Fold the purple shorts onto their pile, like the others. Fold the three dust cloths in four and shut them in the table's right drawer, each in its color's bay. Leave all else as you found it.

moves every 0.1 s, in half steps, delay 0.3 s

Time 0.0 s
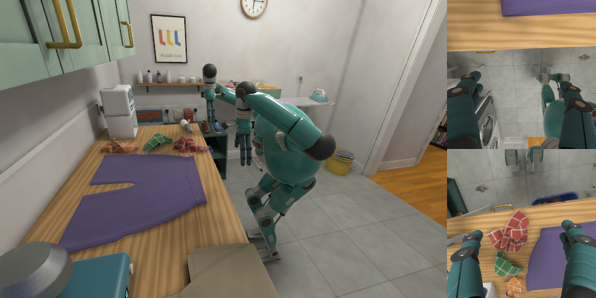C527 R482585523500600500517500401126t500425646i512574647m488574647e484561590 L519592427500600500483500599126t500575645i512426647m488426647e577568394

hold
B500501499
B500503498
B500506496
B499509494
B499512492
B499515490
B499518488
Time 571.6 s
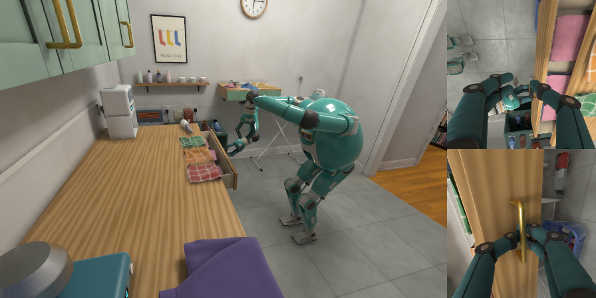C527 R506661557414545477544589512000t500497643i512501645m488501645e561589628 L532615521488599506402490481027t500523645i512479647m488479647e601573479

R541496510
R541496510
R539496509
R539498509
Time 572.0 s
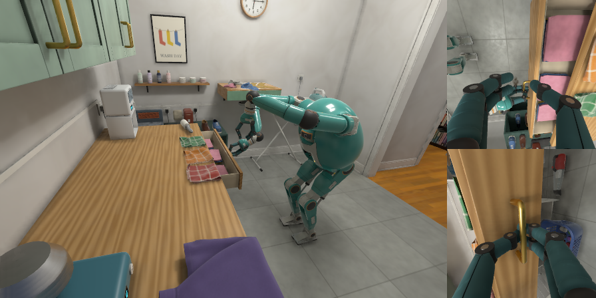C527 R514661558414545477544589512000t500497643i512501645m488501645e561584627 L532615521488599506402490481027t500523645i512479647m488479647e601573479

R539496509
R537496509
R533498506
R528498505
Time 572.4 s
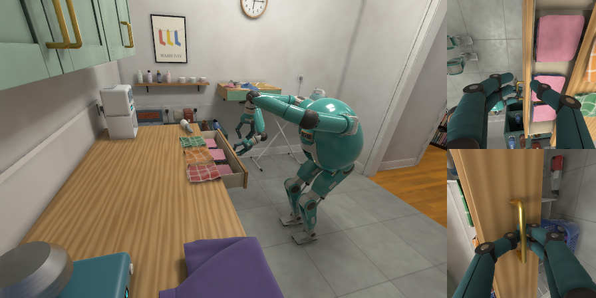C527 R521661560414545477544589512000t500497643i512501645m488501645e562581625 L532615521488599506402490481027t500523645i512479647m488479647e601573479

R522496504
R518496503
R514496503
hold
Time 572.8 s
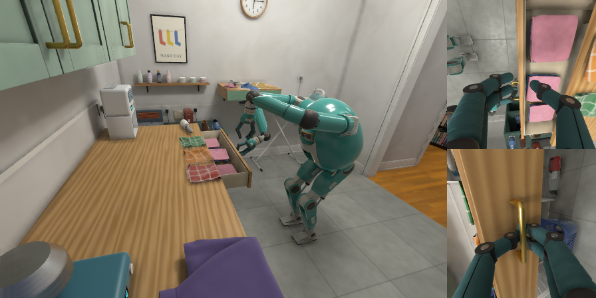C527 R526661562414545477544589512000t500497643i512501645m488501645e562580623 L532615521488599506402490481027t500523645i512479647m488479647e601573479

hold
Re509470465
hold
B499500500
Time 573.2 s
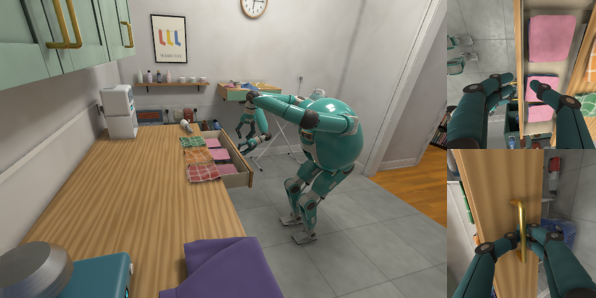C527 R527661562414545477544589512000t500497643i512501645m488501645e562579623 L532615521488599506402490481027t500523645i512479647m488479647e601573479

B497500500
B495500500
B494500500
B492500500
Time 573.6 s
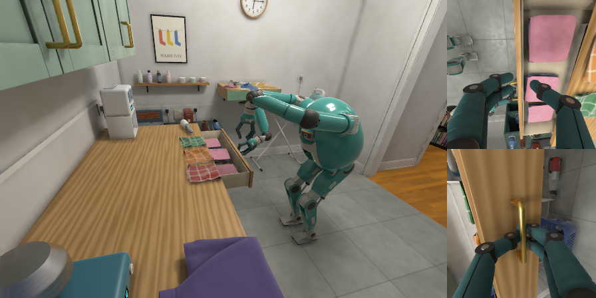C527 R527661562414545477544589512000t500497643i512501645m488501645e563576619 L532615521489599506402490481027t500523645i512479647m488479647e601573479

B491500500
B491500500
B491500500
B490500500
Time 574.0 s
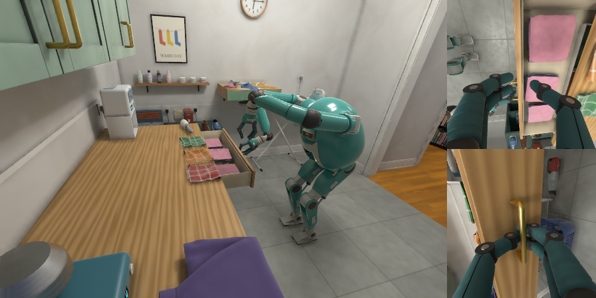C527 R530661563414545477544589512000t500497643i512501645m488501645e566576619 L535615522489599506402490481027t500523645i512479647m488479647e604573480

B490500500
B490500500
B490500500
B491500500
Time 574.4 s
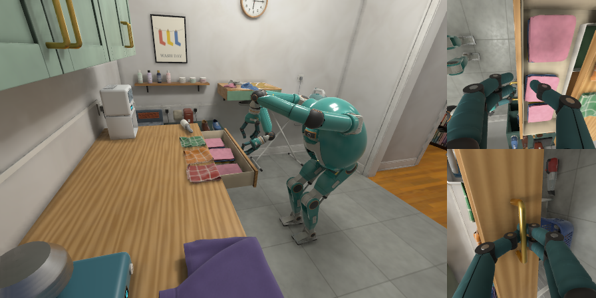C527 R535661564414545477544589512000t500497643i512501645m488501645e570576620 L539615523489599506402490481027t500523645i512479647m488479647e608572481

B493500500
B494500500
B495500500
B496500500
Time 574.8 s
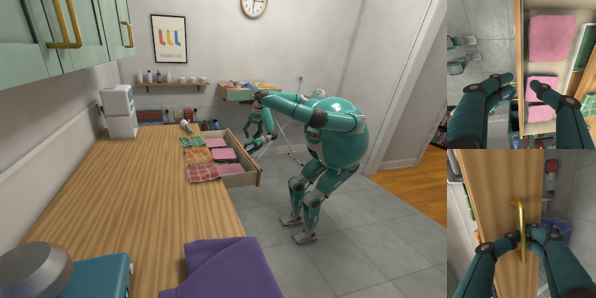C527 R539661565414545477544589512000t500497643i512501645m488501645e574576622 L543615524488599506402490481027t500523645i512479647m488479647e612573482

hold
hold
B499500500
B497500500
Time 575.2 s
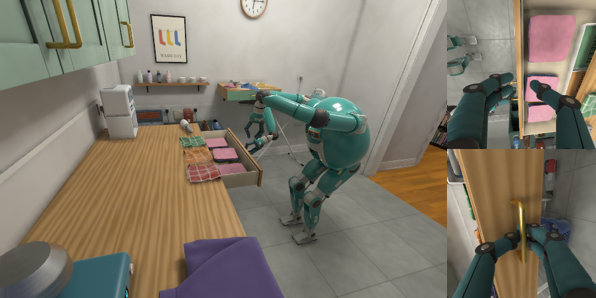C527 R541661566414545477544589512000t500497643i512501645m488501645e576576622 L545615525488599506402490481027t500523645i512479647m488479647e614573482

B495500500
B494500500
B493500500
B492500500
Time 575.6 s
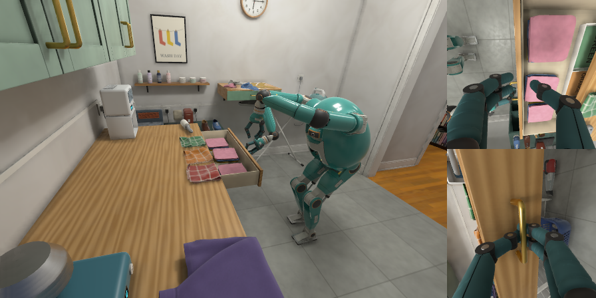C527 R542661566414545477544589512000t500497643i512501645m488501645e577576622 L546615525489599506402490481027t500523645i512479647m488479647e615573483

B491500500
B490500500
B490500500
B490500500
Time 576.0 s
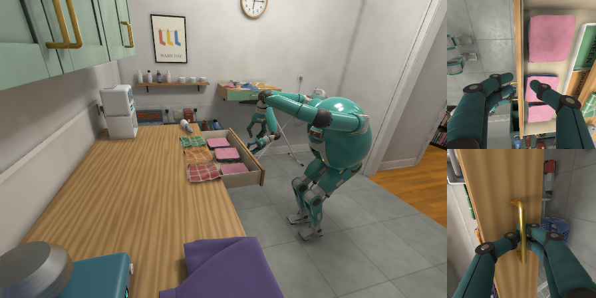C527 R544661567414545477544589512000t500497643i512501645m488501645e580576623 L549615526489599506402490481027t500523645i512479647m488479647e618573483

B490500500
B491500500
B491500500
B492500500
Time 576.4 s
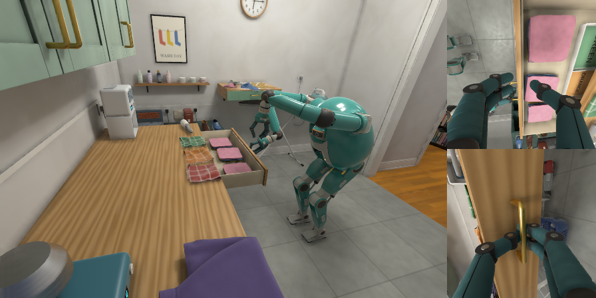C527 R549661568414545477544589512000t500497643i512501645m488501645e584576624 L553615527488599506402490481027t500523645i512479647m488479647e622573484

B493500500
B494500500
B496500500
B498500500
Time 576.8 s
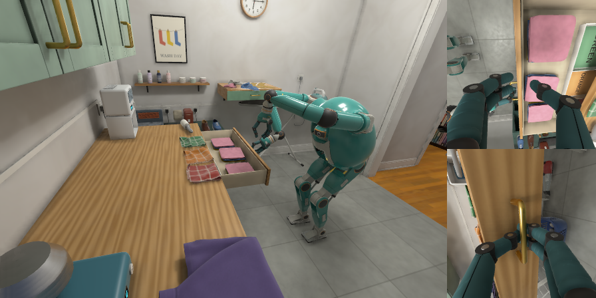C527 R553661569414545477544589512000t500497643i512501645m488501645e588576625 L557615528488599506402490481027t500523645i512479647m488479647e626573485

hold
B499500500
B498500500
B496500500
B494500500
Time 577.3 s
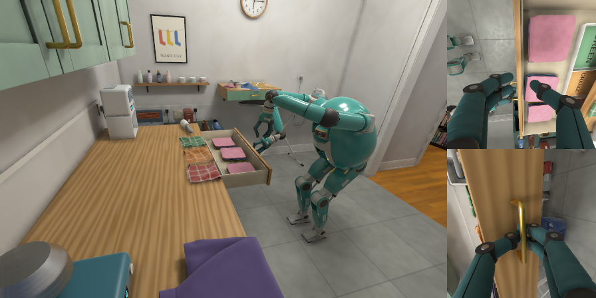C527 R554661569414545477544589512000t500497642i512501645m488501645e590576626 L559615528488599506402490481027t500523645i512479647m488479647e628573486

B493500500
B492500500
B491500500
B491500500
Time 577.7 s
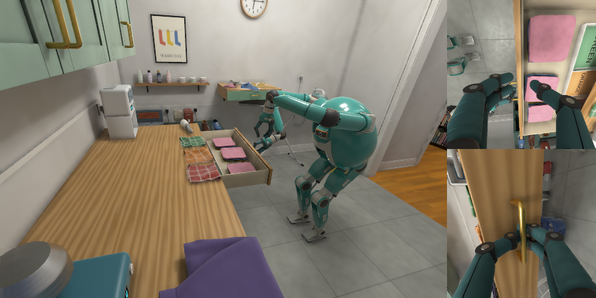C527 R555661569414545477544589512000t500497643i512501645m488501645e591576626 L560615529489599506402490481027t500523645i512479647m488479647e629573486

B491500500
B490500500
B490500500
B490500500
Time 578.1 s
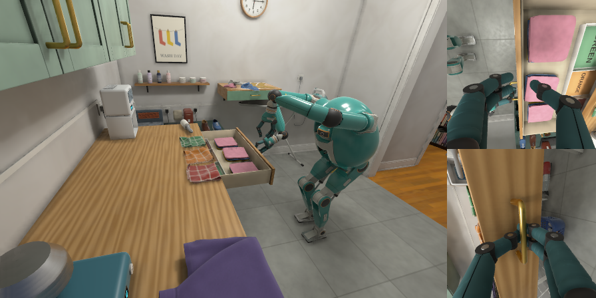C527 R559661570414545477544589512000t500497642i512501645m488501645e595576627 L564615530488599506402490481027t500523645i512479647m488479647e633573487

B491500500
B492500500
B493500500
B494500500
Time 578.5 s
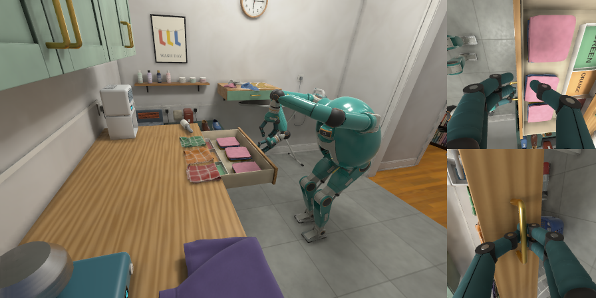C527 R563661572414545477544589512000t500497643i512501645m488501645e599576628 L568615531488599506402490481027t500523645i512479647m488479647e637573488

B495500500
B497500500
hold
R506498499 B499500500
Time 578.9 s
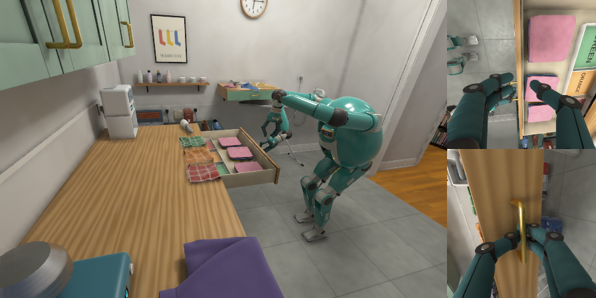C527 R566661572414545477544589512000t500497642i512501645m488501645e602576629 L571615532488599506402490481027t500523645i512479647m488479647e640573489

B498500500
B497500500
B495500500
B493500500
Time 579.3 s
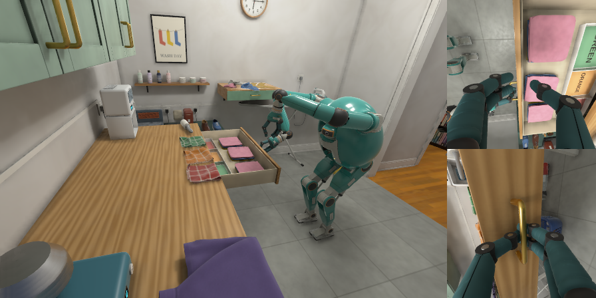C527 R567661573414545477544589512000t500498642i512501645m488501645e603576629 L572615532488599506402490481027t500523645i512479647m488479647e641572489

B492500500
B492500500
B491500500
B490500500
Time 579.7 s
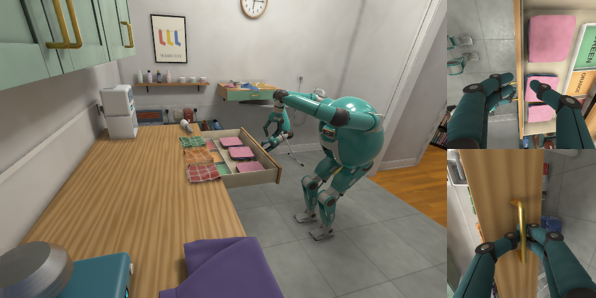C527 R569661573414545477544589512000t500497643i512501645m488501645e605576630 L574615532489599506402490481027t500523645i512479647m488479647e643573490

B490499500
B490499500
B490500500
B491500500
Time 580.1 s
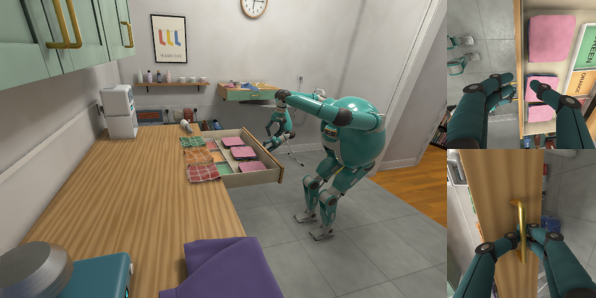C527 R573661574414545477544589512000t500497643i512501645m488500645e609576631 L578615533489599506402490481027t500523645i512479647m488479647e647573491

B492500500
B492500500
B493500500
B495500500
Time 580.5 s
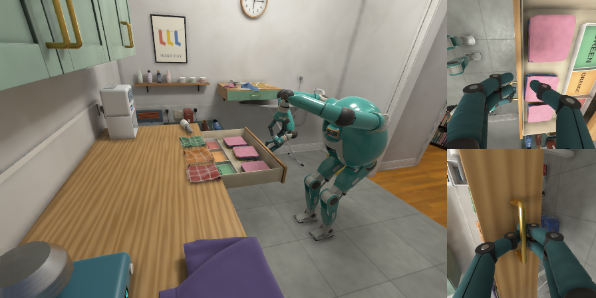C527 R577661575414545477544589512000t500497642i512501645m488501645e613576632 L582615535488599506402490481027t500523645i512479647m488479647e651573492

B497500500
B498500500
hold
B497500500
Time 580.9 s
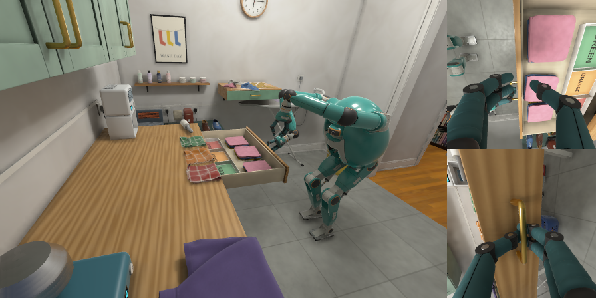C527 R581661576414545477544589512000t500498642i512501645m488501645e616576633 L585615535488599506402490481027t500523645i512479647m488479647e654573493

B495500500
B493500500
B492500500
B492500500
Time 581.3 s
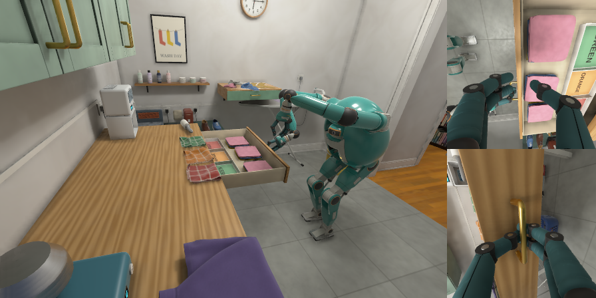C527 R581661576414545477544589512000t500497643i512501645m488500645e617576633 L586615536489599506402490481027t500523645i512479647m488479647e655573493

B495500500
hold
hold
R500500500
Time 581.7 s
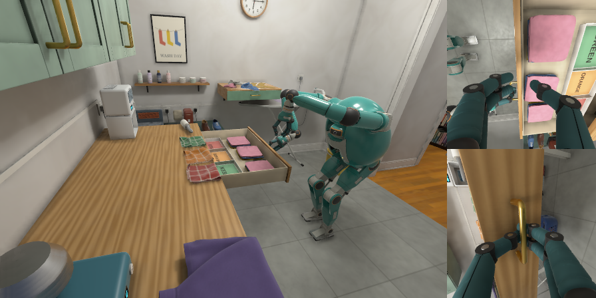C527 R584661577414545477544589512000t500498642i512501645m488500645e620576634 L589615536488599506402490481027t500523645i512479647m488479647e658573494

R504500501
R509500504e501494492
R511500504e505490485
R515498505
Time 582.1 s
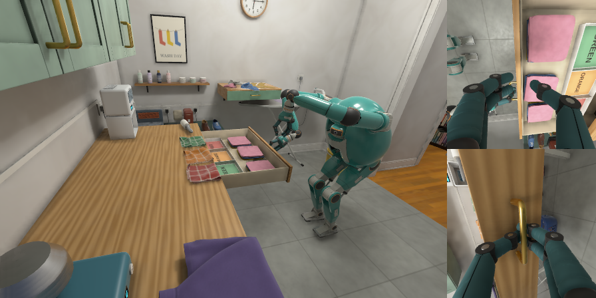C527 R585661577414545477544589512000t500498642i512500645m488500645e620576634 L589615536488599506402490481027t500523645i512479647m488479647e658572494

R517498505t500520487
R520500504i500482490
R520498504
R520500504
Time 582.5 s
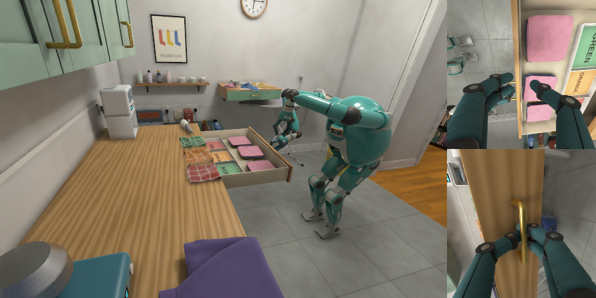C527 R586661578414545477544589512000t500498642i512500645m488500645e621574632 L589614536488599506402489481027t500523645i512479647m488479647e659571494

R517500505
R500498500e503494493
Rm500482489
R504498501
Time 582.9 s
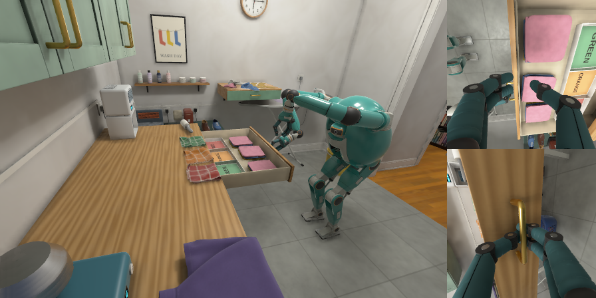C527 R588661578414545477543589512000t500498643i512500645m488500645e621575632 L589615536489599506402490481027t500523645i512479647m488479647e658572494

Rt500520487 L500504500
hold
hold
R500500500
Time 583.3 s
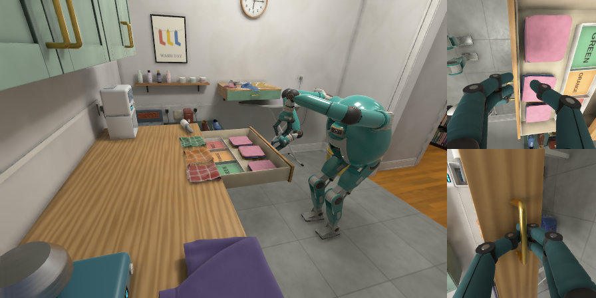C527 R588661578414545477544589512000t500498642i512500645m488500645e621574631 L589615536488599506402490481027t500523645i512479647m488479647e659571494

hold
hold
R502498500
R500500500
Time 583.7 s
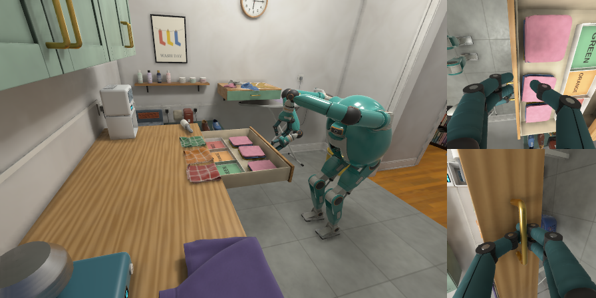C527 R588662578414545477544589512000t500498642i512500645m488500645e621574631 L589615537488599506402490481027t500523645i512479647m488479647e659571494

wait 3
Rt500515491i500489493m500488493
R504498501t500503499i500499499m500498499e501494494
R506498501t500492502i500508501m500508501e505488483
Rt500483502i500515501m500516501
Rt500480502i500519501m500519501
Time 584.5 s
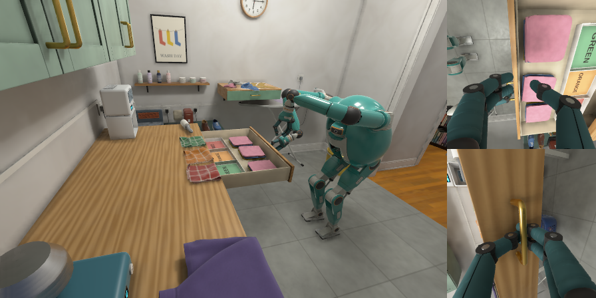C527 R587662578414545477544589512000t500498642i512500645m488500645e621574631 L589615537488599506402490481027t500523645i512479647m488479647e659571494

R502504502t500486502i500515501m500515501
Rt500490501
Rt500492501
Rt500491502
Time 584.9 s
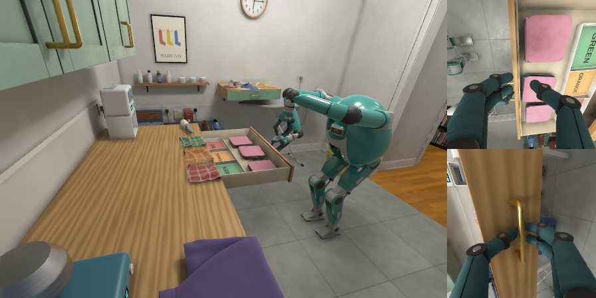C527 R589662578414546477544589512016t500483644i512516646m488516646e622573629 L589615536488599506402490481027t500523645i512479647m488479647e659571494

Rt500491503
Rt500491503
Rt500490503
Rt500490503
R494496499t500489503
hold
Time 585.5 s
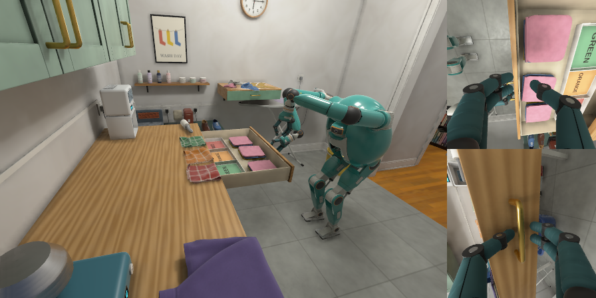C527 R589662578414546477544589512025t500480644i512522647m488522647e622573629 L589615537488599506402490481027t500523645i512479647m488479647e659571494

Rt500489503
Rt500489503
R494496499t500488503
R502492500 L500502498500500502500
R510486502e497498514 L501502496499500504500
R511480504500500500500e498498520 L501502492499500506500
R511478504500500498500t500496500e497488526 L501500492499502508500
R508472500501500494500t500506499 L502500490499502508500
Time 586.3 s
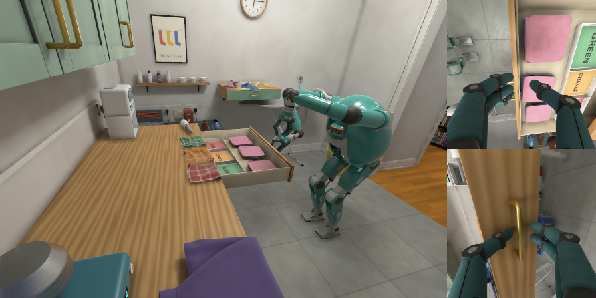C527 R590661579414546477544589512030t500475646i512522647m488522647e621573629 L589615536488599506402489481027t500523645i512479647m488479647e659571494

R505468497501498492500t500509498 L502504488500500508500
R500456492500496490500 L502498488500500512500
R500452488500496488500e515446519 L504502489498502512500
R501446482502496488500e518442514 L503502486498502512500
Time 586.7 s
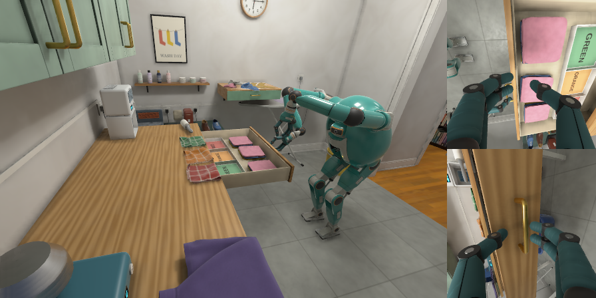C527 R592657579415548477546588513036t500469647i512522647m488522647e621570634 L590616535483598505403484482027t500523645i512479647m488479647e660572490

R504446480502496488500e520442514 L503502484500502512500
R502448478502496488500e520450512 L503504484497502514500
R503452476502494488500e523450508 L503502484497500514500
R501454474502494488500e521456506 L503500484499500514500
